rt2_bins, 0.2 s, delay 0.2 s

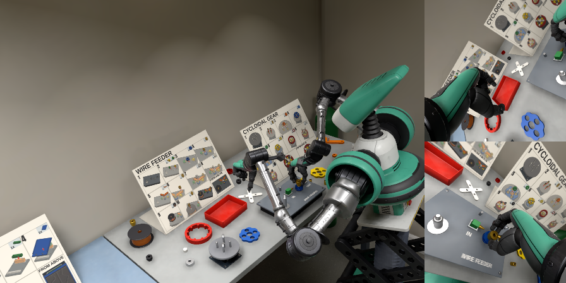R 355 59 91, 0 0 -100, 96 -26 0, 22, tips 14 28 124, 24 65 125, 6 65 126, -10 43 56, -22 42 51. L 454 305 206, 17 5 -98, -76 64 -10, 33, tips 15 -14 124, 15 -79 126, 7 -44 74, -10 -41 66, -21 -39 59. Base. Camera -352 1464 1169, 56 -68 -48, -81 -58 -12

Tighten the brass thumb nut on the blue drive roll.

0 128 128 128 128 127 212 183 128 128 128 128 128 128 128 129 128 128 127 131 129 126 130 128 128 128 128 128 128 167 128 128 128 128 128 128 128 128 128 128 128 128 128 128 128 128 128 128
